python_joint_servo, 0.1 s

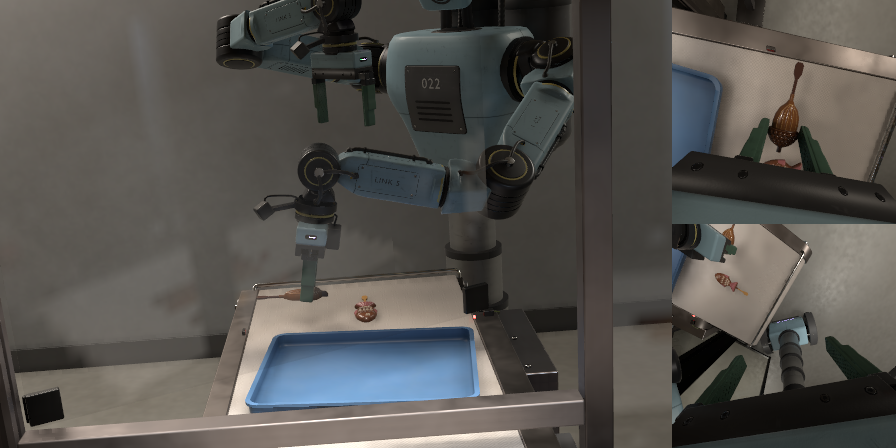R joints 105 20 -77 111 110 -101 95, 325 -29 302, 0 0 -100, 0 -100 0, 110. L joints 59 14 -53 73 53 -94 -4, 556 82 58, 12 -13 -98, -74 -68 0, 41. Torso joints 354. Camera 1508 1162 547, -67 -70 -26, -71 70 -8
right.servo_j([1.838, 0.343, -1.346, 1.930, 1.924, -1.767, 1.650])
right.gripper.move(0.110)
left.servo_j([1.038, 0.247, -0.930, 1.266, 0.924, -1.647, -0.065])
left.gripper.move(0.041)
torso.move(0.354)

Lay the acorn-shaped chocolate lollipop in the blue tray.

left.servo_j([1.047, 0.289, -0.890, 1.195, 0.905, -1.626, -0.019])
left.gripper.move(0.035)
